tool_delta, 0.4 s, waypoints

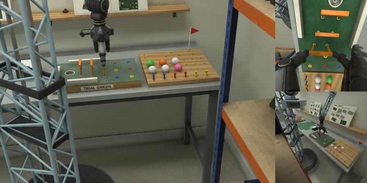R -201 726 1627, 1 100 0, -12 0 99, 72, tips 0 -50 176, 30 106 172, 0 45 178, -30 103 173. Base. Camera 832, -2 50 87, 100 3 0

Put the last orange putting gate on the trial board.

R500500510500500500485t500516498i500502498m500475495r500505496 B500500500
